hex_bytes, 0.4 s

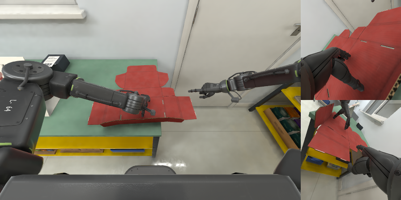R 290 513 384, -17 98 6, -92 -18 34, 19, tips 15 46 97, 23 121 81, 5 33 54, -8 31 49, -24 30 46. L -26 520 321, 0 100 0, -29 0 -96, 81, tips 13 11 103, 18 -89 104, 3 -89 106, -11 -90 102, -24 -88 86. Base. Head 0 54. Camera 1307, 0 81 58, 100 0 0

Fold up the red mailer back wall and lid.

800800800800800800C4E8008008008008008008008008008008008008008008007FC8018018008008000008008008008008008008008008008008008008008008008047FB800800800
